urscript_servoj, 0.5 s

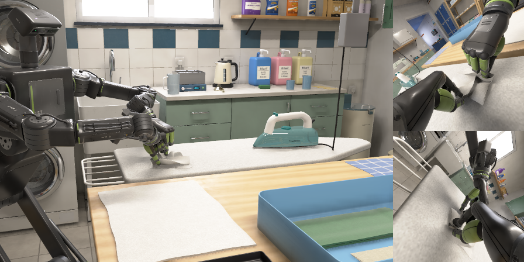R joints 76 11 -76 59 121 -66 -90, 526 86 25, 13 36 -93, -51 83 25, 0, tips 14 37 125, 17 50 125, 7 45 63, -10 43 56, -22 42 51. L joints 64 56 -74 125 28 -69 75, 502 177 26, 24 -11 -96, -97 0 -24, 0, tips 14 -38 125, 17 -51 126, 6 -45 63, -10 -43 56, -22 -42 51. Torso joints 378. Camera 1248 -1046 462, -44 87 -24, 89 45 1
servoj([1.3215, 0.1929, -1.3346, 1.0270, 2.1158, -1.1550, -1.5674]) # right
rq_move(255) # right
set_thumb([0.014, 0.037, 0.125]) # right
set_index([0.017, 0.050, 0.125]) # right
set_middle([0.007, 0.045, 0.063]) # right
set_ring([-0.010, 0.043, 0.056]) # right
set_little([-0.022, 0.042, 0.051]) # right
servoj([1.1119, 0.9760, -1.2834, 2.1773, 0.4958, -1.2100, 1.3116]) # left
rq_move(255) # left
set_thumb([0.014, -0.038, 0.125]) # left
set_index([0.017, -0.051, 0.126]) # left
set_middle([0.006, -0.045, 0.063]) # left
set_ring([-0.010, -0.043, 0.056]) # left
set_little([-0.022, -0.042, 0.051]) # left
set_torso([0.378])

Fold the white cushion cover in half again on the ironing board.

set_thumb([0.017, 0.060, 0.116]) # right
set_index([0.021, 0.029, 0.116]) # right
set_little([-0.021, 0.041, 0.051]) # right
servoj([1.1083, 0.9787, -1.2840, 2.1916, 0.4906, -1.2217, 1.3178]) # left
set_thumb([0.015, -0.039, 0.123]) # left
set_index([0.016, -0.054, 0.125]) # left
set_middle([0.006, -0.044, 0.069]) # left
set_ring([-0.010, -0.042, 0.060]) # left
set_little([-0.021, -0.041, 0.054]) # left
